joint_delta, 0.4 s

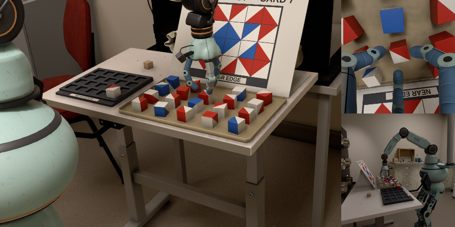R joints 16 49 91 4 33 -67, 504 -158 779, 0 0 -100, 67 74 0, 45, tips 0 -30 147, 26 15 146, -27 16 147. Torso joints 281. Base. Camera -538 -780 1312, 72 52 -45, 55 -83 -9

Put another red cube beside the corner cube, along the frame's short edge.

R498519493499487502501t500500500i500500500m500499500 B500500500
